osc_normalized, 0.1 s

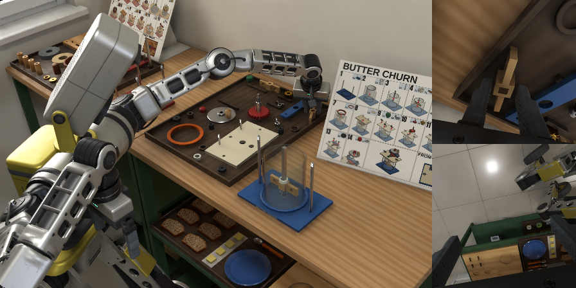R 249 -198 219, 0 0 -100, -91 41 0, 110. L 476 667 39, -1 34 -94, -100 -3 0, 31. Base. Camera 756 -806 970, -33 75 -58, 93 35 -7

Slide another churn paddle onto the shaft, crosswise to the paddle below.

[0.000, 0.000, -0.016, 0.000, 0.000, 0.000, -1.00, -0.004, 0.002, -0.011, 0.000, 0.000, 0.000, 0.44, 0.000, 0.000, 0.000]
